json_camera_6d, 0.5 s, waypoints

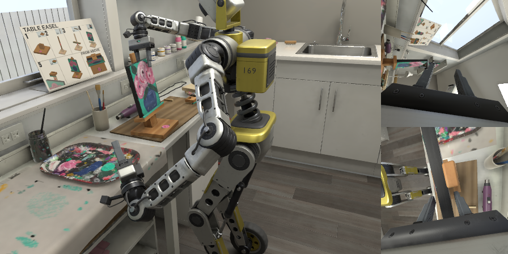R -213 -284 1447, 11 99 10, -92 6 39, 45. L -224 70 965, -43 -76 48, 3 -54 -84, 50. Base. Camera 617, -4 -92 -40
{"right": {"position": [-0.213, -0.284, 1.447], "rotation": [-0.380, 0.133, -0.915, -0.918, 0.065, 0.391], "gripper": 0.045}, "left": {"position": [-0.224, 0.070, 0.965], "rotation": [-0.903, 0.348, -0.253, 0.026, -0.543, -0.839], "gripper": 0.050}, "base": [0.000, 0.000, 0.000]}

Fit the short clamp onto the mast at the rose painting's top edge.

{"right": {"position": [-0.216, -0.328, 1.449], "rotation": [-0.420, 0.116, -0.900, -0.902, 0.053, 0.427], "gripper": 0.045}, "left": {"position": [-0.224, 0.070, 0.965], "rotation": [-0.903, 0.348, -0.253, 0.026, -0.543, -0.839], "gripper": 0.050}, "base": [0.000, 0.000, 0.000]}
